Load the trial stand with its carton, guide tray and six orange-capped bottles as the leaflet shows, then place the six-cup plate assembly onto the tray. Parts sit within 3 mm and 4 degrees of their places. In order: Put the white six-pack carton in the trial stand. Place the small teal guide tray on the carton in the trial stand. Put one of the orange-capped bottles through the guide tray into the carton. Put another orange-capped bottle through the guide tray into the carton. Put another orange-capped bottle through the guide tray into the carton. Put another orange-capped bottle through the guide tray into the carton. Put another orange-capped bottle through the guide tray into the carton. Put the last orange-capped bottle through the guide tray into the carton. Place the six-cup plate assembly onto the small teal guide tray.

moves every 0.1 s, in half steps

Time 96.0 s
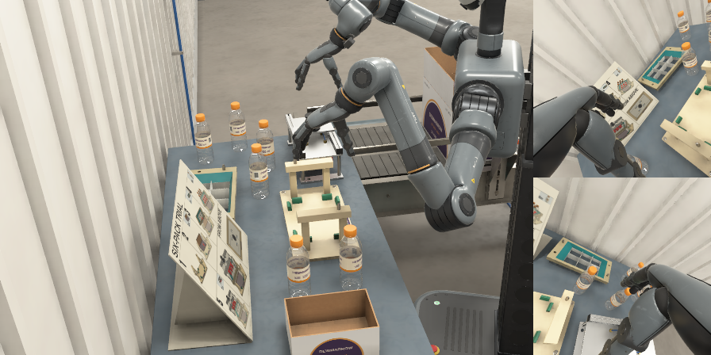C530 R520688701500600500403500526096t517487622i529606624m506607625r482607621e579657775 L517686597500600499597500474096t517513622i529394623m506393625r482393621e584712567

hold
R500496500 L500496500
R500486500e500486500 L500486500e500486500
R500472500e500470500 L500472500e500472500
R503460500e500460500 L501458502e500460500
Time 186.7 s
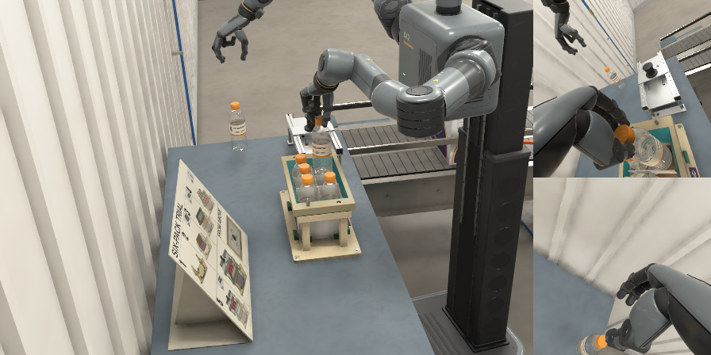C530 R454682756500600500400500500048t517514623i527579624m506579624r487540567e559626792 L517700666499600501550501413021t516473623i525435625m506437625r487458557e563649561

L500576500
L500582500
L500576500
L500564500e502534503
L503550500
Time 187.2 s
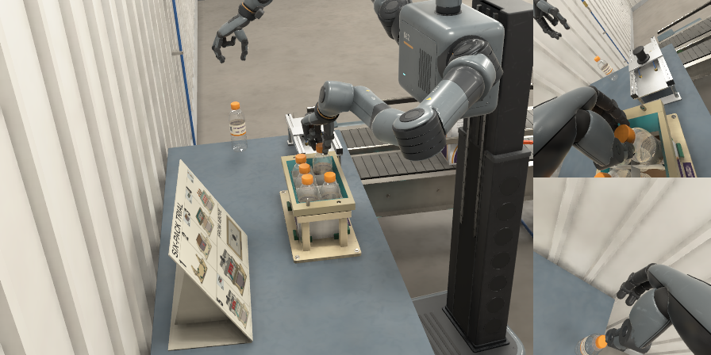C530 R454682756500600500400500500048t517514623i527579624m506579624r487540567e559626792 L516721666500600501550501413021t516473623i525435625m506437625r487458557e564662562

L502536499
L502516499
L500504500
L500498500
hold
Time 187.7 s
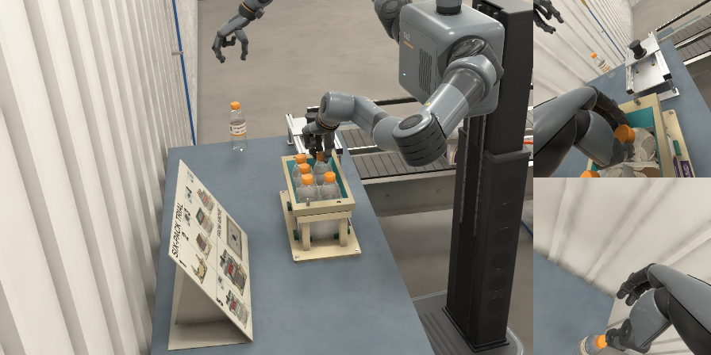C530 R454682756500600500400500500048t517514623i527579624m506579624r487540567e559626792 L517726666499600501550501413021t516473623i525435625m506437625r487458557e564665562

L502500499t504477493i499512496m500511495
Lt501492498i500504499m500504499
Lt500501500i500499500m500499500
Li500499500m500499500
Lt500501500i500498500m500498500
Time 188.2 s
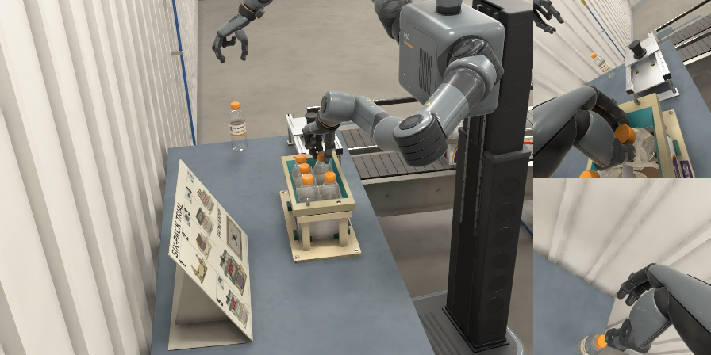C530 R454682756500600500400500500048t517514623i527579624m506579624r487540567e559626792 L517726666499600501550501413025t517475623i525433625m506435625r487458557e564665562

Lt500502500i500498500m500498500
Lt500505500i500495500m500493500r500501502
Lt500510500i501489500m500488500r500501505
Lm500489500r500502506
Lr500501506
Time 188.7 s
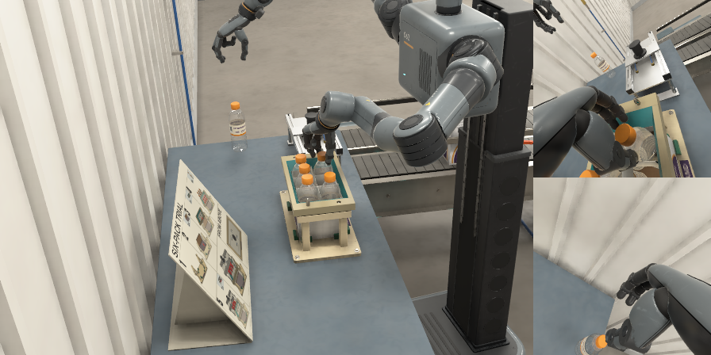C530 R454682756500600500400500500048t517514623i527579624m506579624r487540567e559626792 L517726665499600501550501413046t517485623i526421625m506422625r487460562e564665562

Li500499500r500500505
Lr500500503
Lr500500502
hold
hold
R497516515500508500500 L500472500
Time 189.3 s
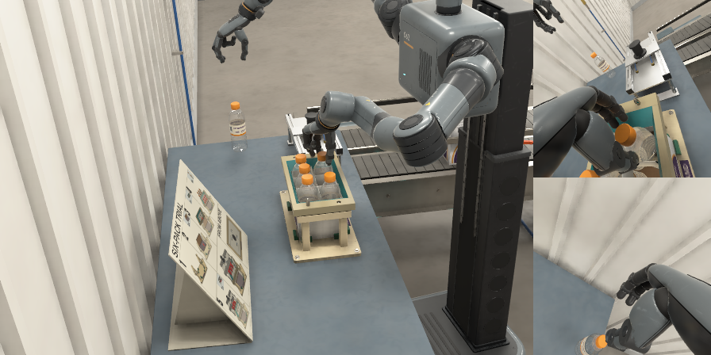C530 R454682757500600500400500501048t517514623i527579624m506579624r487540567e559626792 L517726665499600501550501413048t517486623i526421625m506421625r487460567e564665562

R492536532500518500500 L501444494
R489556544497526500500 L503426478
R487568548498528501500 L505420458
R487578543500524500500 L510436431
R491580535500518500500 L511458416e580456456
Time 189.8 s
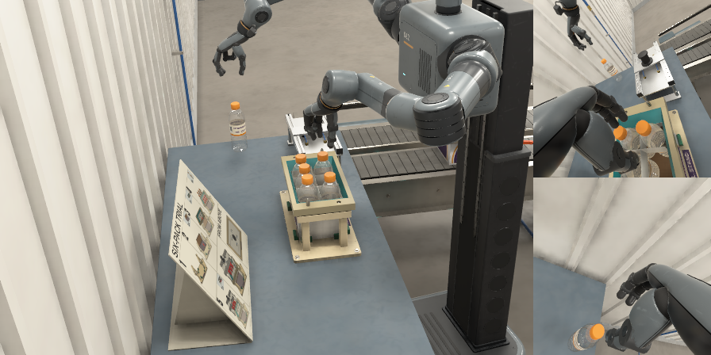C530 R451700768501600499403501523048t517514623i527579624m506579624r487540567e556629792 L518707654499600501550501413048t517486623i526421625m506421625r487460567e572651555

R496562521501510502500 L509476430e572526469
R497542510 L507488450e557578482
R499534506 L505494458e547584492
R499532506 L504496462e540564497
R499532506 L504496462e537548499
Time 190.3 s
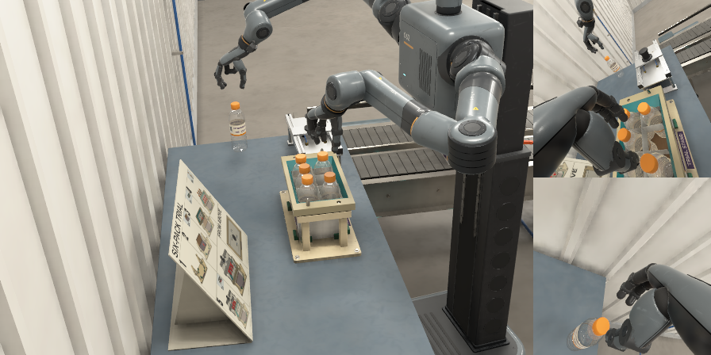C530 R450711771500600499403500526048t517514623i527579624m506579624r487540567e553633792 L520704641499600501550501413048t517486623i526421625m506421625r487460567e588664551

R499536506 L507492447e548518493
R500540503 L512486420e566474484
R500532500 L513484402e583448479
R500514500 L514482396e579432487
Re499496498 L512482395e574428494
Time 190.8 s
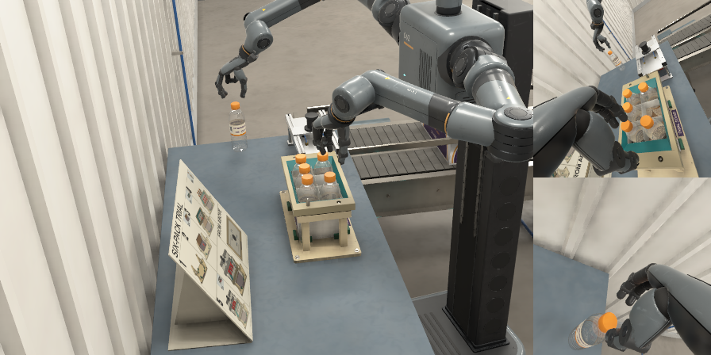C530 R450719772500600500403500526048t517514623i527579624m506579624r487540567e551636792 L523700617499600501550501413048t517486623i526421625m506421625r487460567e607657547

L512482397499500498500
R500498500 L512484410
L509488433
L505492458
hold
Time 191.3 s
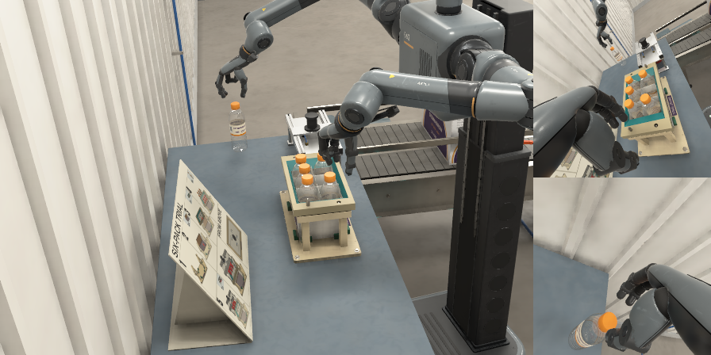C530 R450719772500600500403500526048t517514623i527579624m506579624r487540567e551635791 L525696599499600501550501413048t517486623i526421625m506421625r487460567e619643548

L499500496
hold
hold
R503516500
R506532501500500497500
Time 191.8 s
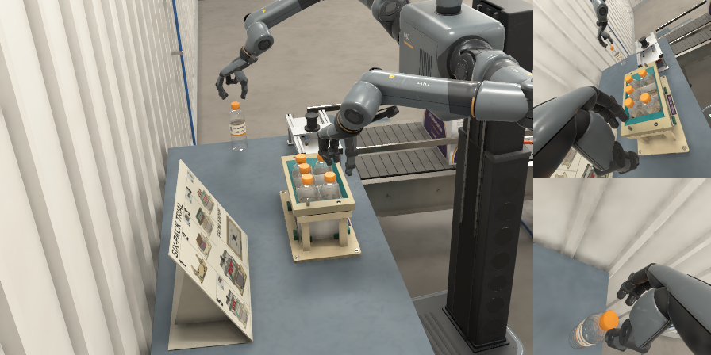C530 R451721772500600500403500526048t517514623i527579624m506579624r487540567e551635792 L525697598500600500550500413048t517486623i526421625m506421625r487460567e619643548

R506540501
R500538500
R500530500
R502520499
R500510500
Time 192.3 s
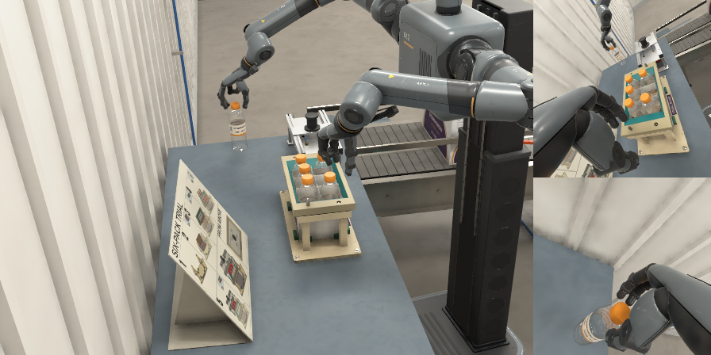C530 R451729772501600500404501526048t517514623i527579624m506579624r487540567e548639791 L525697598500600500550500413048t517486623i526421625m506421625r487460567e619643548

hold
hold
Rt500503500i500497500m500497500
Rt500508500i499492500m500492500
Rt500512500i499488500m500488500
Rt500511500i499489500m500488500
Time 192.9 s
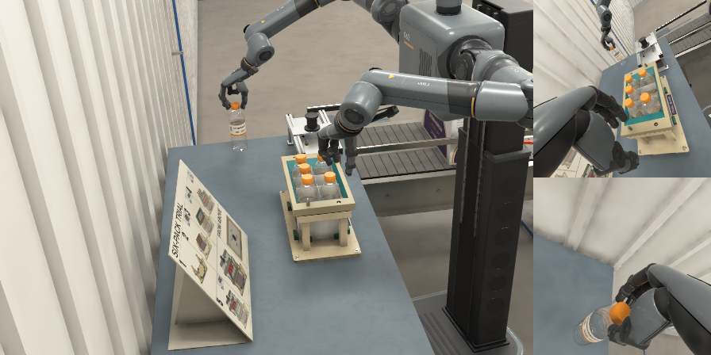C530 R451729772501600500404501526029t517524623i526569625m506569625r487540567e548639791 L525697598500600500550500413048t517486623i526421625m506421625r487460567e619643548

Rt500510500i499489500m500489500
Rt500506500i500501500m500498500
Rt501509498i500496499m500496498r500500499
Rt503521493i499490496m500491495r500500497
Rt504528489i499484495m500486493
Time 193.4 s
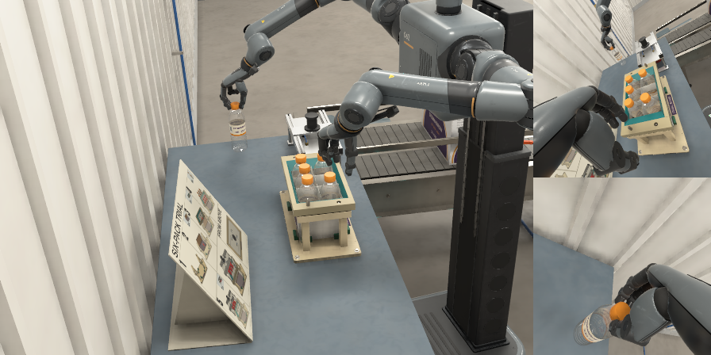C530 R451729772501600500403501526022t517528623i525566624m506565624r487540565e548639791 L525697598500600500550500413048t517486623i526421625m506421625r487460567e619643548

Rr500500497
Rt503529489i499483495m500484494r500500497
Rr500500497
Rr500500497
hold
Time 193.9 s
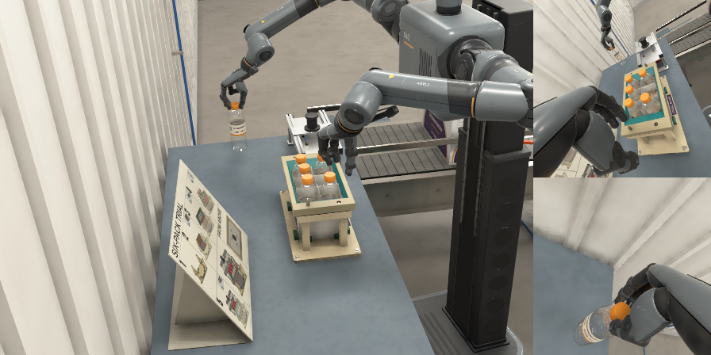C530 R451729772501600500404501526021t516528623i525566625m506565625r487540560e548639791 L525697598500600500550500413048t517486623i526421625m506421625r487460567e619643548

Rr500501497
R502484499500498500500
R503458498500496500500
R504436479500492500500r500501499
R511430449500484500500
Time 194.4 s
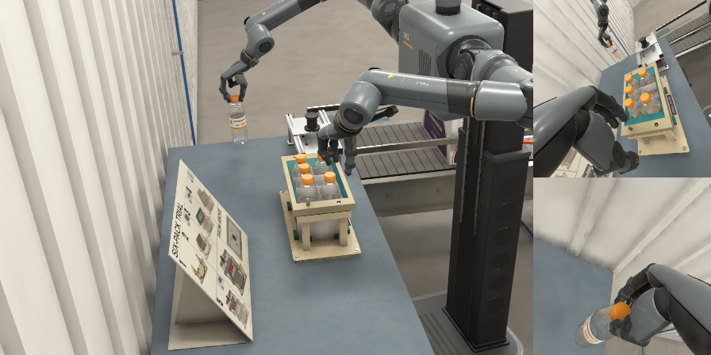C530 R452720769501600500402501521021t516528623i525566625m506565625r487542557e550636792 L525697599500600500550500413048t517486623i526421625m506421625r487460567e619643548

R517436424498478501500
R523446409498476501500
R526454402500476500500
R526454402500474500500
R528456405500474500500
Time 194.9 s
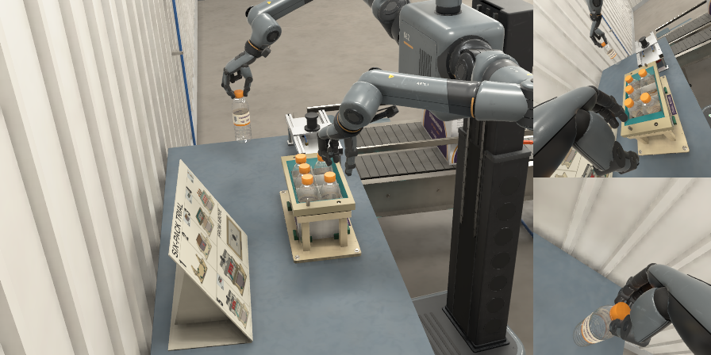C530 R458707744500600500400500498021t516528623i525566625m506565625r487542557e553632791 L525697598500600500550500413048t517486623i526421625m506421625r487460567e619643548

R532454404499476498500
R535454405499476498500
R535452405498474501500
R539454407498474501500
R542454407497474500500
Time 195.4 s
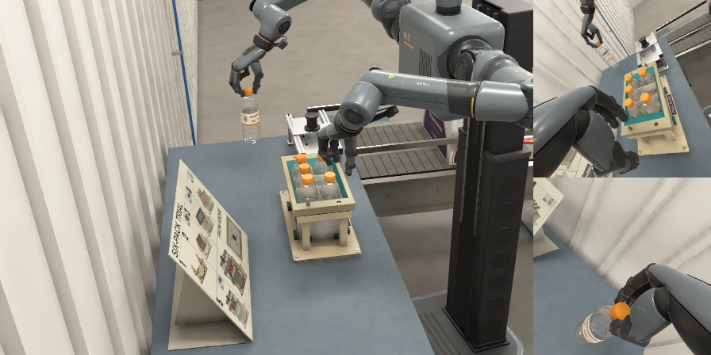C530 R468695718500600499403500474021t516528623i525566625m506565625r487542557e550632790 L525697598500600500550500413048t517486623i526421625m506421625r487460567e619643548

R544454410499474498500e480494490
R546452412500474500500
R550452414500476500500
R554454413500478500500
R557452416498476501500
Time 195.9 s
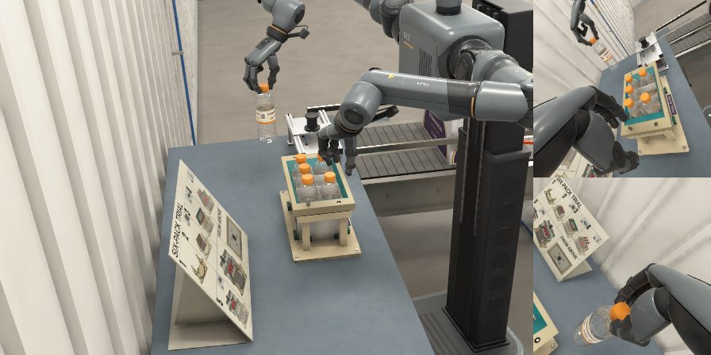C530 R481682693500600499412499452021t516528623i525566625m506565625r487542557e543631786 L525697598500600500550500413048t517486623i526421625m506421625r487460567e619643548

R559452419497476500500
R561454422499478498500
R564454423500478500500
R568454425498478501500
R571454428498478501500
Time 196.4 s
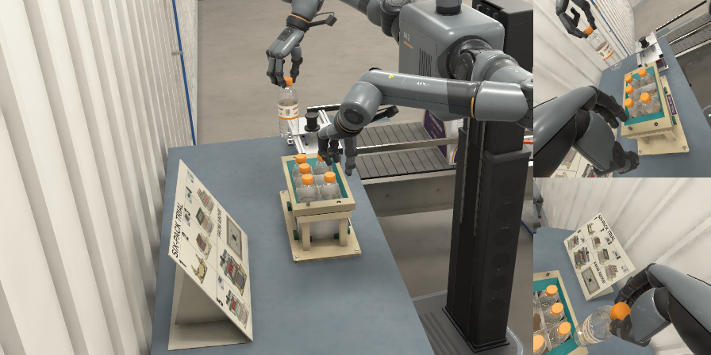C530 R499670672499600498424498435021t516528623i525566625m506565625r487542557e531631778 L525697598500600500550500413048t517486623i526421625m506421625r487460567e619643548

R573460431500474500500e459488456
R574468433500470500500e459488451
R571492438500472500500e462496454
R564524443497474500500e465510454
R551556455497480500500e470520465
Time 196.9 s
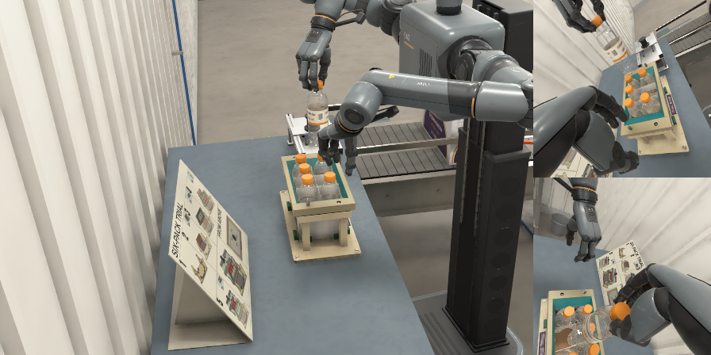C530 R518670655499600498443498418021t516528623i525566625m506565625r487542557e520630765 L525697598500600500550500413048t517486623i526421625m506421625r487460567e619643548

R534582472500484500500e476530475
R519586485500488500500e483536488
R509570495499492498500e492530496
R504542499
R501516502
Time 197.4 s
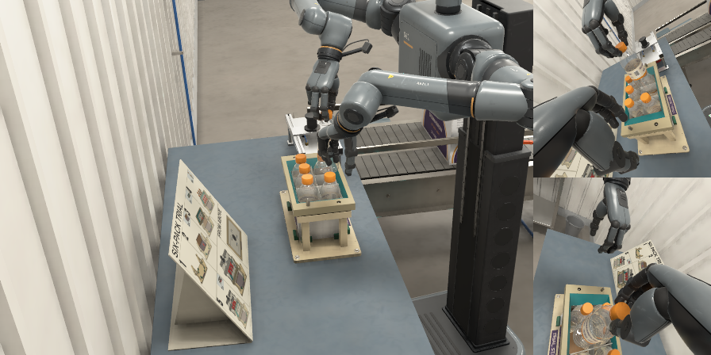C530 R522688652500600498450499413021t516528623i525566625m506565625r487542557e516638762 L525697598500600500550500413048t517486623i526421625m506421625r487460567e619643548

hold
hold
hold
hold
hold
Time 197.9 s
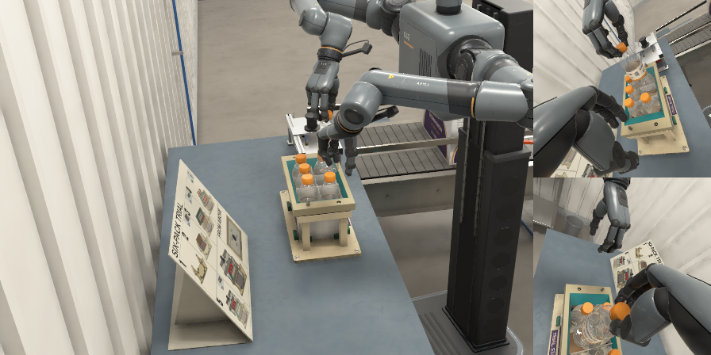C530 R521688652500600498450498414021t516528623i525566625m506565625r487542557e516638762 L525697598500600500550500413048t517486623i526421625m506421625r487460567e619643548

hold
R500496500
hold
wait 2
R497514502
R492530503501500502500
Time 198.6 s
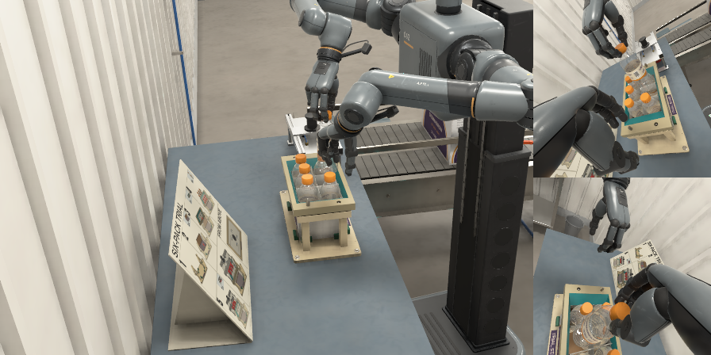C530 R521689652500600498450498414021t516528623i525566625m506565625r487542557e516638762 L525697598500600500550500413048t517486623i526421625m506421625r487460567e619643548

R494542502
R498548501
R501558502
R500566500
R500576500
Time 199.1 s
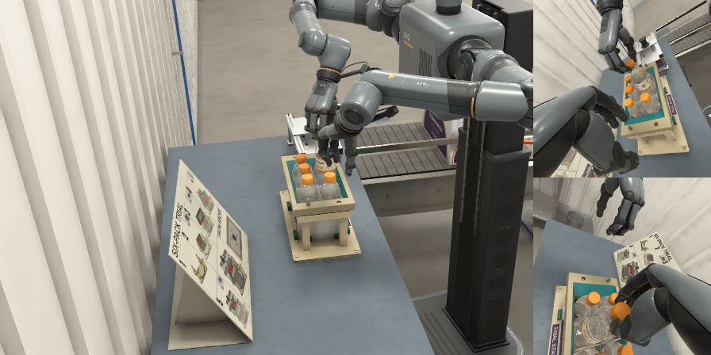C530 R520704652500600499450499414021t516528623i525566625m506565625r487542557e515645761 L525697598500600500550500413048t517486623i526421625m506421625r487460567e619643548

R501582502
R501576502
R500564500
R500550500
R501536502
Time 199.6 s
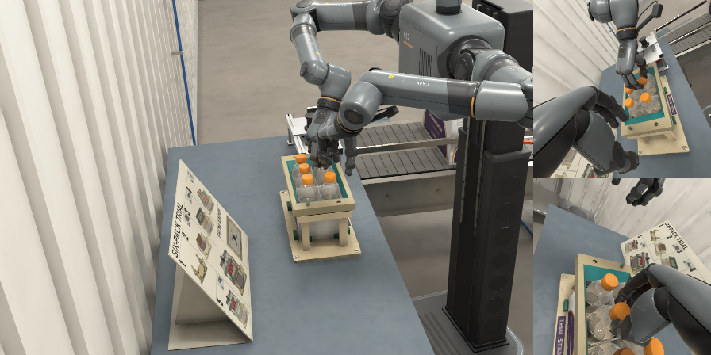C530 R520724652500600499450499414021t516528623i525566625m506565625r487542557e514656760 L525697598500600500550500413048t517486623i526421625m506421625r487460567e619643548

R503516500
hold
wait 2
R500498500
hold
hold
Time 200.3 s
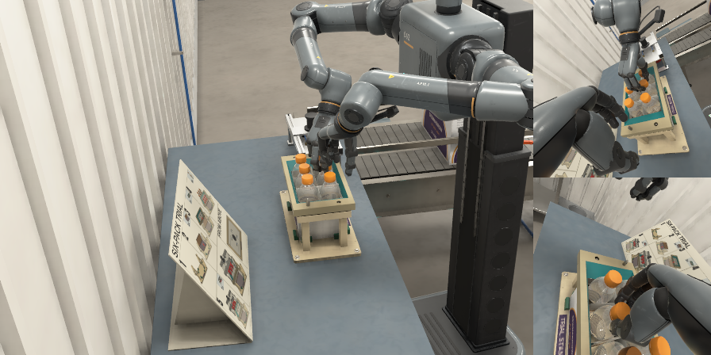C530 R520726652500600498450499414021t516528623i525566625m506565625r487542557e514657760 L525697598500600500550500413048t517486623i526421625m506421625r487460567e619643548

hold
R500500500t504525491i499486496m500486494r500501499
Rt502511498i500494499m500494498r500501500
Rt500499500i500501500m500501500r500499500
Rr500499501
Rt500499500i500502500m500502500
Rt500498500i500502500m500502500
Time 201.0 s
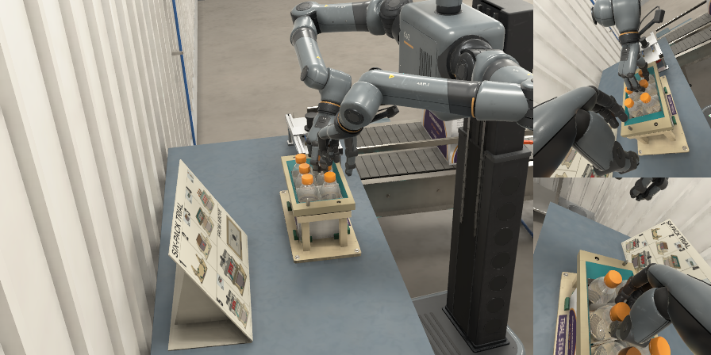C530 R520726652500600498450498414026t516525624i525568625m506567625r487542557e514657759 L525697598500600500550500413048t517486623i526421625m506421625r487460567e619643548

Rt500496500i500504500m500504500
Rt500491500i501509500m500510500r500499504
Rt500490500i501510500m500511500r500498506
Rr500498506
Rr500500505
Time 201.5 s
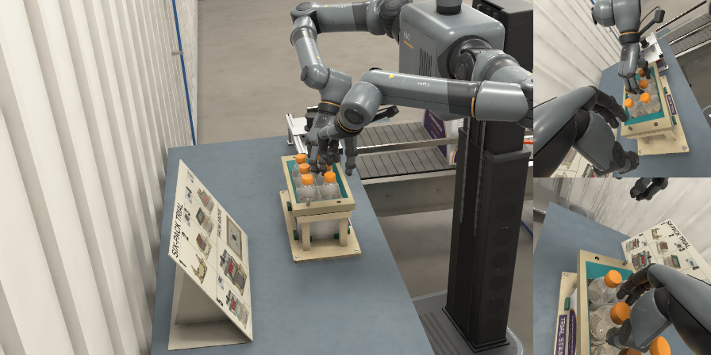C530 R520726652500600498450498414048t516515624i526579625m506579625r487540564e514657759 L525697598500600500550500413048t517486623i526421625m506421625r487460567e619643548

hold
Rm500500499
Rr500500501
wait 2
R498474501
R496446505
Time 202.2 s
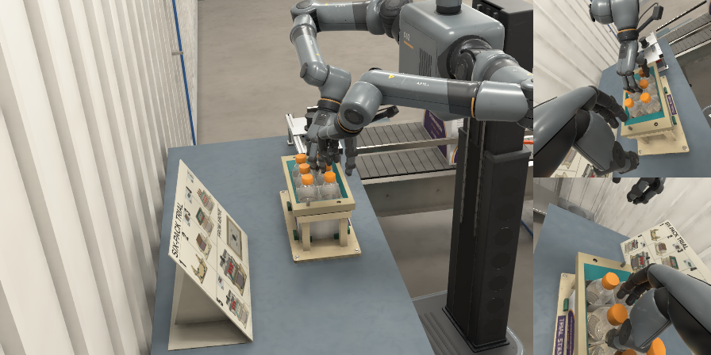C530 R519722653500600498450498414049t516514624i527579625m506580624r487540566e514656760 L525697598500600500550500413048t517486623i526421625m506421625r487460567e619643548

R487432520500504500500
R474430538502512499500
R460438556502520499500
R448450570500526500500
R443454577500528500500
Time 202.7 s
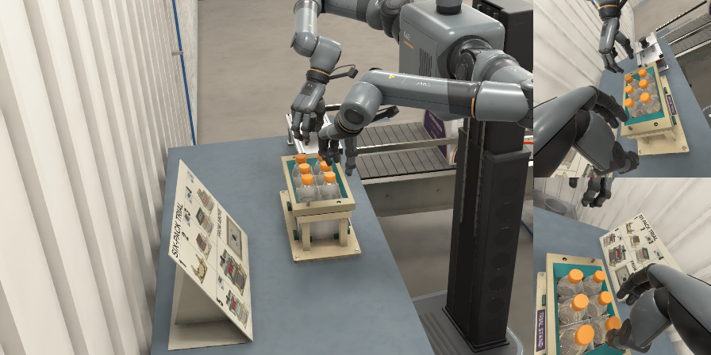C530 R510705667499600499436499423049t516514624i527579625m506580624r487540566e523643772 L525697598500600500550500413048t517486623i526421625m506421625r487460567e619643548

R440452579502528499500
R440452579502526499500
R441454578500526500500
R441454578500528500500
R441454581502528499500
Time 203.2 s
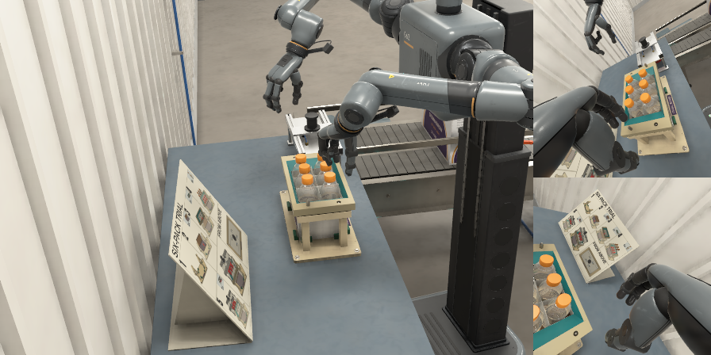C530 R493692688500600499418499442049t516514624i527579625m506580624r487540566e541633786 L525697598500600500550500413048t517486623i526421625m506421625r487460567e619643548

R441454581502528499500
R441454578500526500500
R441454578500526500500
R443452580502528499500
R443454580502528499500
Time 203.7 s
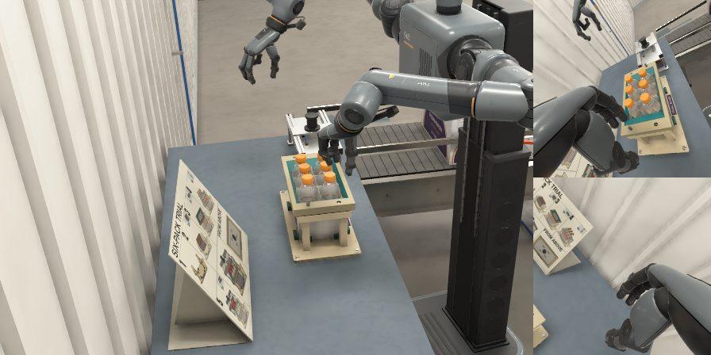C530 R477679710500600500406500466049t516514624i527579625m506580624r487540566e553627790 L525697598500600500550500413048t517486623i526421625m506421625r487460567e619643548

R441454578501528502500
R440454579501528502500
R443452580502526499500
R444454578502526499500
R445456575501526502500
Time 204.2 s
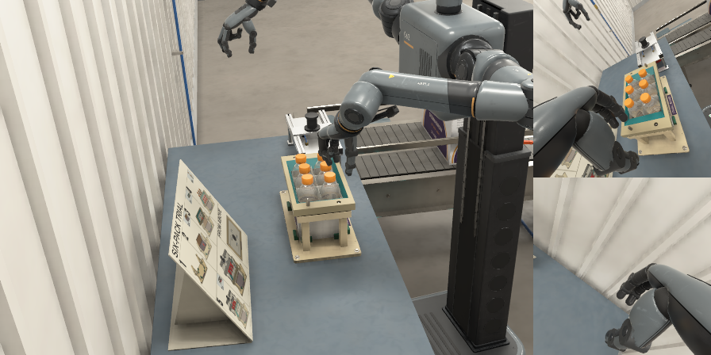C530 R461667732501600500400501491049t516514624i527579625m506580624r487540566e555626790 L525697598500600500550500413048t517486623i526421625m506421625r487460567e619643548

R455464560501522502500
R469476542503516500500
R484488522
R495496506500502500500
hold
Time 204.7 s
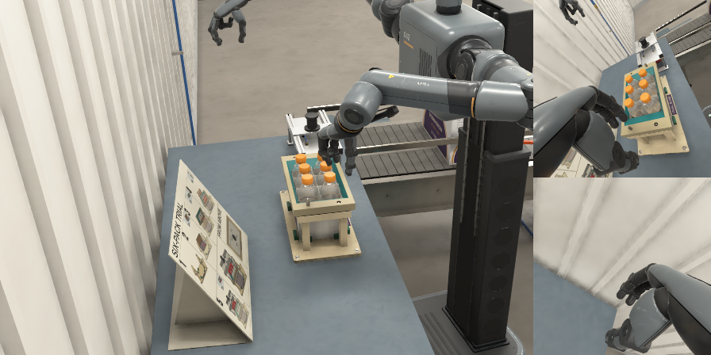C530 R455662740501600500400501500049t516514624i527579625m506580624r487540566e552627790 L525697598500600500550500413048t517486623i526421625m506421625r487460567e619643548

R502500499
hold
hold
L498504524t500505500i501495500m500495500
L496508554t500507500i501492500m500492500
L493512579500502500500
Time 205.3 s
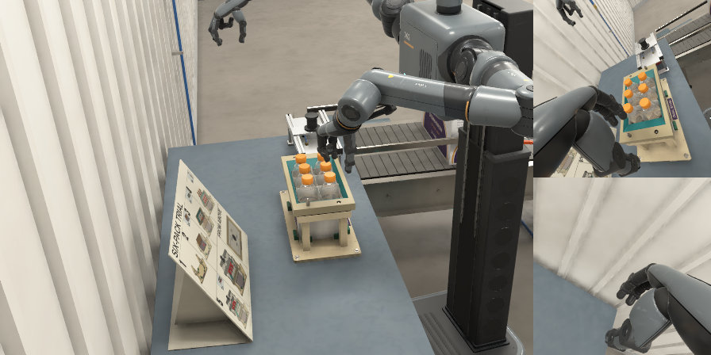C530 R456662740501600500400501500049t516514624i527579625m506580624r487540566e552627790 L525698606500600500550500413059t516491623i527415625m506415625r487460567e616646548

L491516593
L490516601500502500500
L491516603
L491516600501504502500e421596523
L491516600e418608538
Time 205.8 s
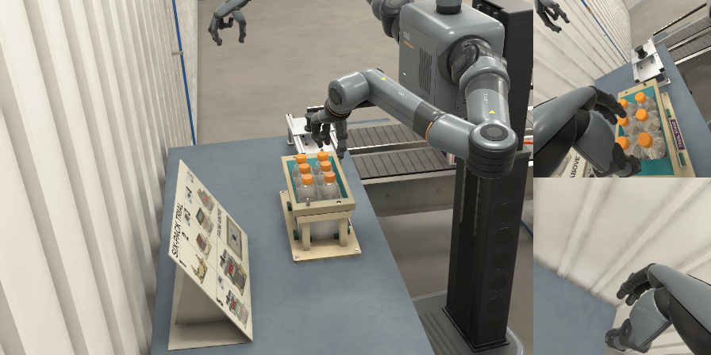C530 R455662740501600500400501500049t516514624i527579625m506580624r487540566e552627790 L522703634501600500547500412063t516493623i527413625m506413625r487460567e597666549

L490516601e417582543
L491516603498502501500
L492516602
L491516600501502502500
L491516600501502502500
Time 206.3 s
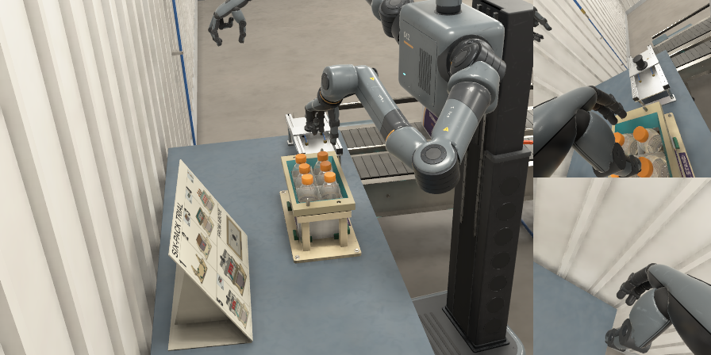C530 R455662740501600500400501500049t516514624i527579625m506580624r487540566e552627790 L519707662500600499546499411063t516493623i527413625m506413625r487460567e573682563

L491516600501502502500
L490518599501502502500
L488518600501504502500
L490516601
L491516600502502499500
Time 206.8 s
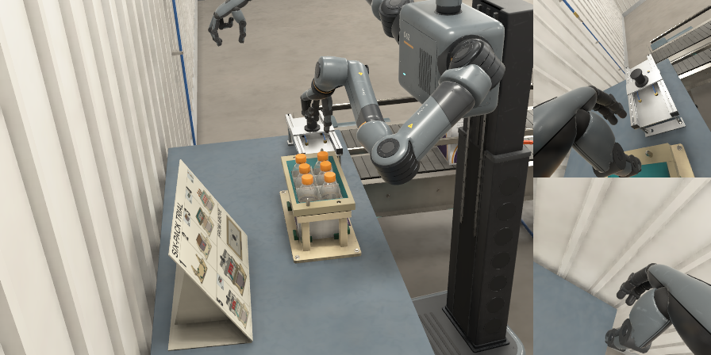C530 R455662740501600500400501500049t516514624i527579625m506580624r487540566e552627790 L517712690500600499543499410063t516493623i527413625m506413625r487460567e555688584

L490518599
L488518600501502502500
L488518600
L488518600503502500500
L488518600
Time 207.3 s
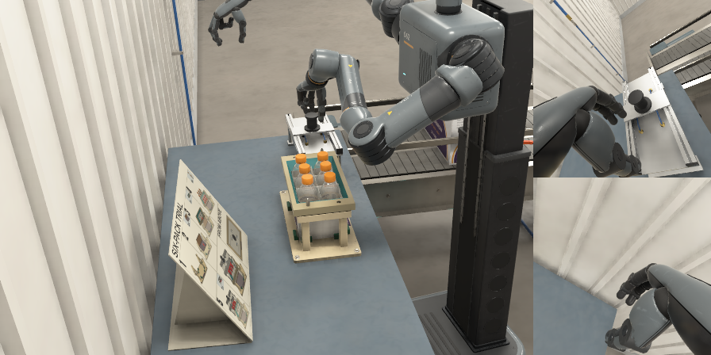C530 R455662740501600500400501500049t516514624i527579625m506580624r487540566e552627790 L514717718500600499541499409063t516493623i527413625m506413625r487460567e545688608

L487518598503502500500
L489518597501502502500e485476585
L491516593501502502500e476448577
L492514575e478444560
L491510550e487458543
